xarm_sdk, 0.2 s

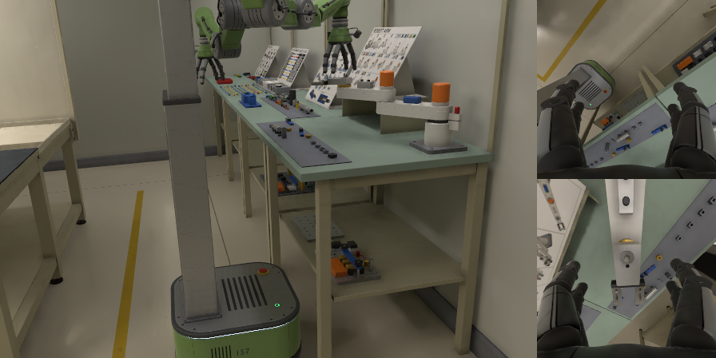R 490 182 1037, 0 0 -100, -81 -58 0, 126, tips 19 -73 147, 18 70 147, -18 70 147, -18 -70 147. L 22 539 992, 0 0 -100, 68 73 0, 126, tips 18 74 147, 18 -74 147, -18 -74 147, -18 74 147. Base. Camera -147 -1569 1196, 18 94 -30, 98 -20 -4
right.set_servo_cartesian([490.1, 181.5, 1036.9, 179.9, -0.2, -54.2])
right.set_gripper_position(850)
right.move_thumb(18.7, -73.1, 147.2)
right.move_index(18.4, 70.0, 147.4)
right.move_middle(-18.4, 70.0, 147.1)
right.move_ring(-18.4, -70.3, 147.4)
left.set_servo_cartesian([22.0, 538.9, 992.0, -179.9, 0.3, 136.8])
left.set_gripper_position(850)
left.move_thumb(18.4, 74.0, 146.6)
left.move_index(18.4, -74.1, 146.5)
left.move_middle(-18.4, -74.1, 146.5)
left.move_ring(-18.4, 74.0, 146.6)
base.move(0.0, 0.0, 0.0)

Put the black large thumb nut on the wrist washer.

right.set_servo_cartesian([490.3, 181.6, 1037.0, 179.9, -0.2, -54.2])
right.move_thumb(18.5, -73.9, 146.2)
right.move_index(18.4, 73.8, 147.1)
right.move_middle(-18.4, 74.5, 146.8)
right.move_ring(-18.4, -73.7, 146.9)
left.set_servo_cartesian([22.1, 539.1, 991.9, -179.9, 0.2, 136.8])
base.move(0.0, 0.1, 0.0)
